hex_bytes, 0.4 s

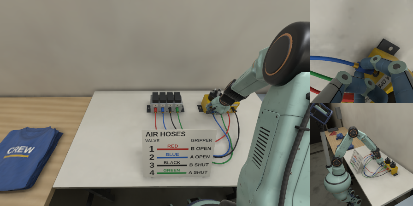R 342 612 485, 0 96 29, -1 -29 96, 19, tips 0 28 100, 11 1 141, -13 3 142. Base. Camera 670, 0 74 67, 100 0 0

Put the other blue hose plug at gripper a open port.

80184B80B800800800F83800800800800800800800800800800800800
